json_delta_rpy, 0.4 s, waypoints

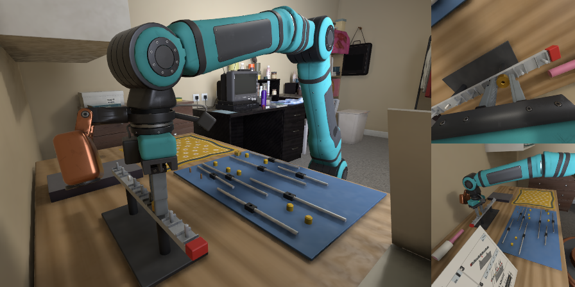R 906 -87 109, 2 -1 -100, 49 87 0, 26. Base. Camera 1112 200 303, -75 -60 -27, -62 79 -3

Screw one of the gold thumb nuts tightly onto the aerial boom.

{"arm": {"position": {"x": 0.6, "y": 0.6, "z": 0.6}, "rotation": {"roll": 0.1, "pitch": 0.1, "yaw": -4.9}, "grip": 0.21}, "base": {"forward": 0.0, "left": 0.1, "turn_left": 0.0}}
